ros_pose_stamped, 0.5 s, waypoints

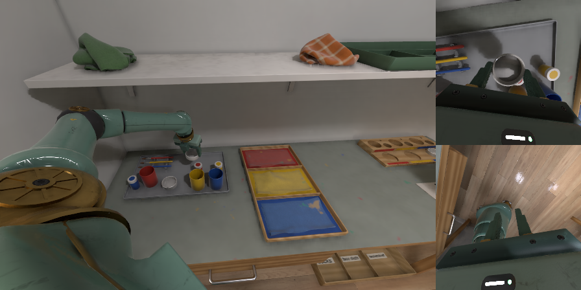R 361 -270 143, 5 0 -100, 0 -100 0, 30. L 469 532 111, 24 11 -97, 42 -91 0, 66. Base. Head 41 39. Camera 116 57 628, 58 51 -63, 66 -75 0
right_pose: {position: {x: 0.3610, y: -0.2704, z: 0.1426}, orientation: {x: 1.000, y: 0.001, z: 0.025, w: 0.001}}
right_gripper: {position: 0.0298}
left_pose: {position: {x: 0.4689, y: 0.5316, z: 0.1115}, orientation: {x: -0.968, y: -0.215, z: -0.128, w: 0.029}}
left_gripper: {position: 0.0659}
base: {forward: 0.0000, left: 0.0000, turn_left: 0.000}
head: {pan: 0.722, tilt: 0.682}

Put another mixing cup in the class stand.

right_pose: {position: {x: 0.3609, y: -0.2706, z: 0.1425}, orientation: {x: 1.000, y: 0.001, z: 0.025, w: 0.001}}
left_pose: {position: {x: 0.4688, y: 0.5314, z: 0.1118}, orientation: {x: -0.968, y: -0.215, z: -0.128, w: 0.029}}
left_gripper: {position: 0.0602}
base: {forward: 0.0284, left: -0.0293, turn_left: 0.002}
